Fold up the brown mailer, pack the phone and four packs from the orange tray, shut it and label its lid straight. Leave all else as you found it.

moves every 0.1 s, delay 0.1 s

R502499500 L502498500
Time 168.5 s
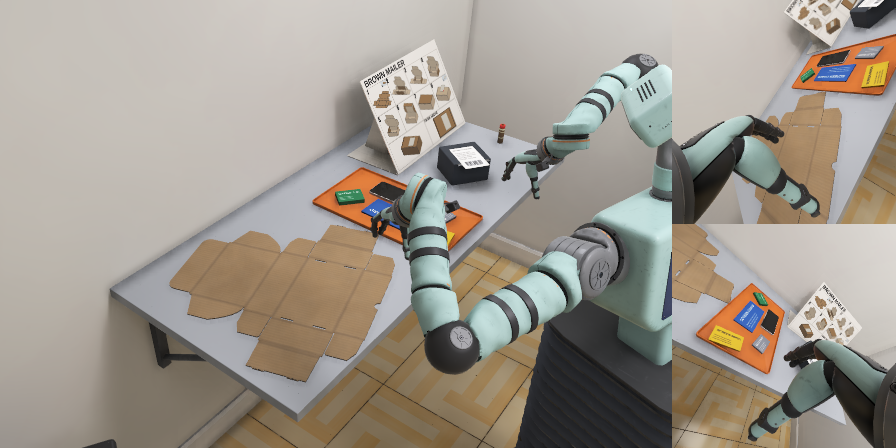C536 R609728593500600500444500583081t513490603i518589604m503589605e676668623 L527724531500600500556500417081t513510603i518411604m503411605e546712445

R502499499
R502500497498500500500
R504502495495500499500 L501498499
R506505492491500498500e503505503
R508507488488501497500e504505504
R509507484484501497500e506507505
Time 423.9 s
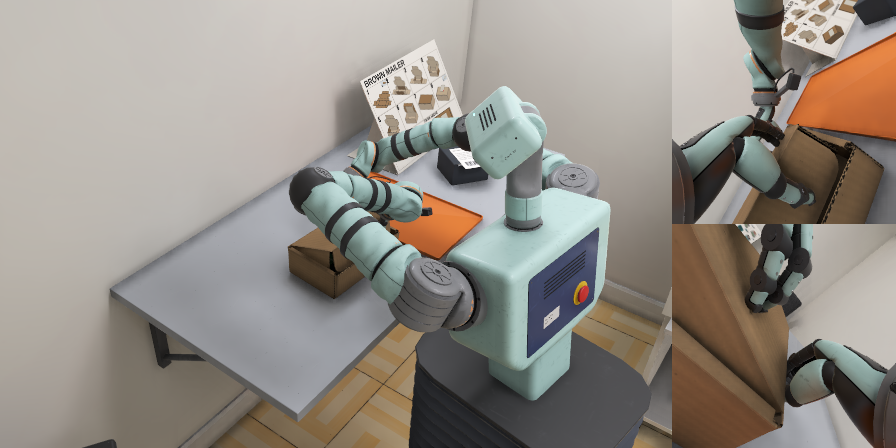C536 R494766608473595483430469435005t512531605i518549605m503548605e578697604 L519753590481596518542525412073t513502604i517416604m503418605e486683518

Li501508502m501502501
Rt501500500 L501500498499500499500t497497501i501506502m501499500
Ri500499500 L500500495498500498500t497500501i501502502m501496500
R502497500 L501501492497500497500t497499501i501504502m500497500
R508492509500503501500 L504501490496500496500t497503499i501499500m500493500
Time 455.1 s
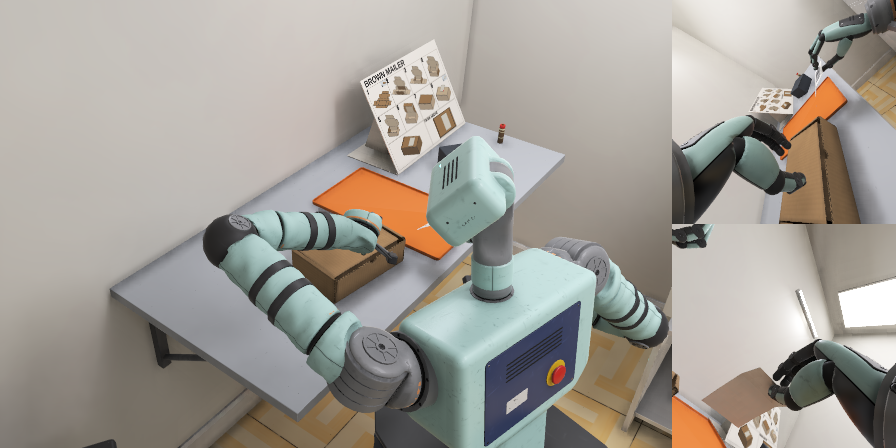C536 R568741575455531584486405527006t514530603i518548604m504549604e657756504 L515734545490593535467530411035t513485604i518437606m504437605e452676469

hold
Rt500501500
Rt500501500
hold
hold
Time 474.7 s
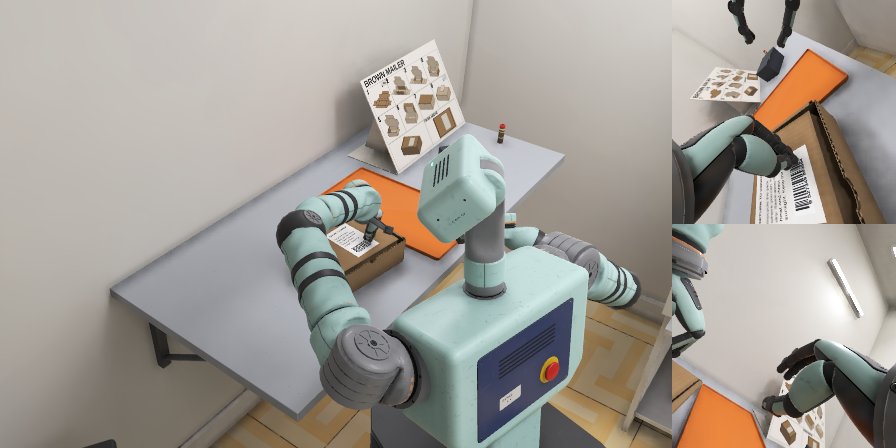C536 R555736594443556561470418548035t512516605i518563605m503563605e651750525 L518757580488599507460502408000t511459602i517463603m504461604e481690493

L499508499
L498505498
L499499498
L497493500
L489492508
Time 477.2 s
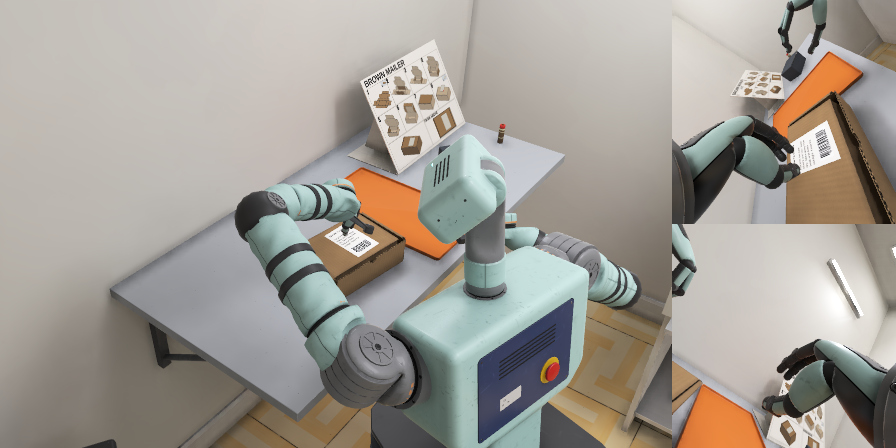C536 R555736594443556561470417548035t512516605i518563605m503563605e651750525 L503740565488597521467516407021t512477604i519443606m503444605e466671479

L480487459507496499500i499496500
L482488463507496499500
L486490471506497499500
L490492479504498499500
L494495487
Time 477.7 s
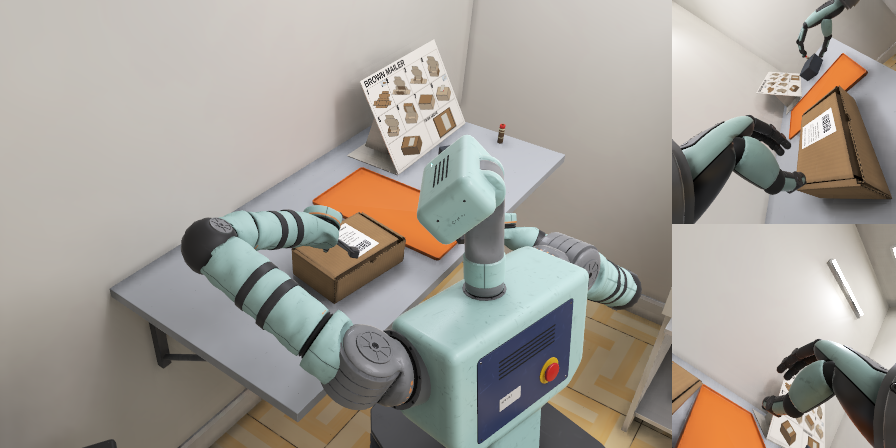C536 R555736594443556561470417548035t512516605i518563605m503563605e651750525 L493734547488593534474530408035t513484604i518437605m504437605e447671460

hold
L500499499500500500500
L500499499
hold
hold
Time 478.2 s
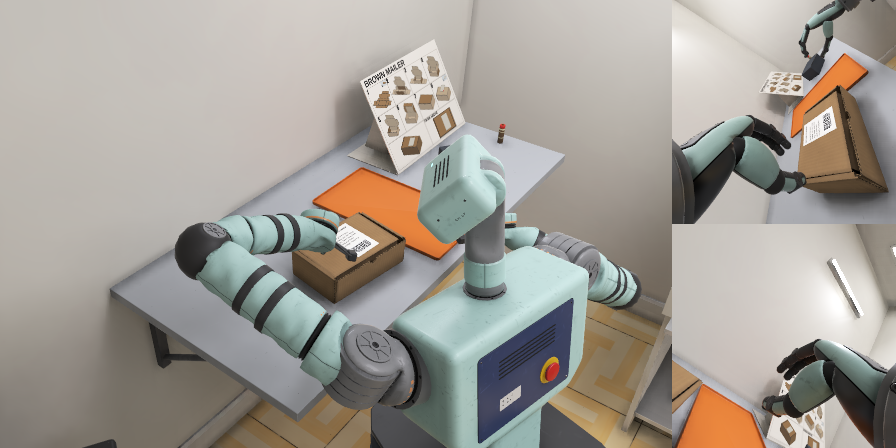C536 R555736594443556561470418548035t512516605i518563605m503563605e651750525 L492733545488593534475531408035t513485604i518437605m504437605e445672457

hold
hold
hold
hold
hold
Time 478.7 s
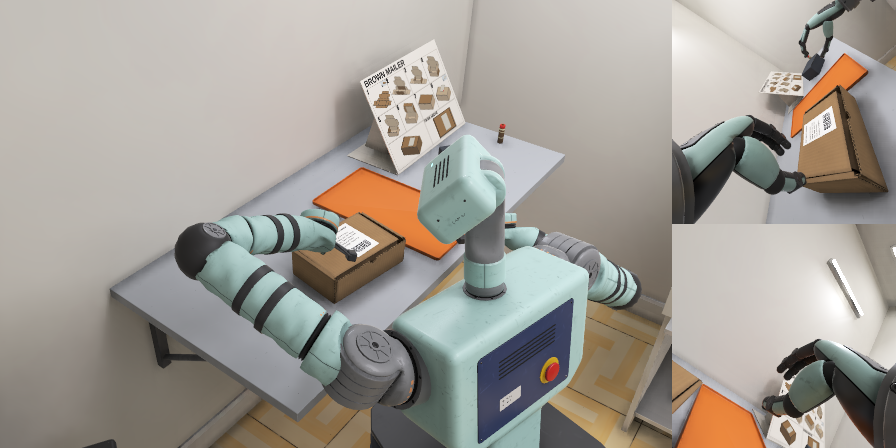C536 R555736594443556561470418548035t512516605i518563605m503563605e651750525 L492733545488593534475531408035t513485604i518437605m504437605e445672457

done
